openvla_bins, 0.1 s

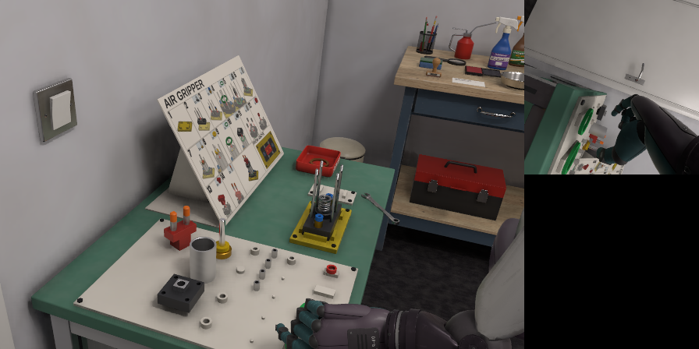R 65 219 736, -44 -7 89, -89 14 -43, 44, tips 15 6 124, 15 87 125, 6 44 74, -10 40 66, -22 39 59. Base. Camera 588, 6 -89 -46

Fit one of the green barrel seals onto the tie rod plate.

128 135 132 128 128 128 119 128 128 128 128 128 128 128 128 128 128 128 128 128 128 128 128 128 128
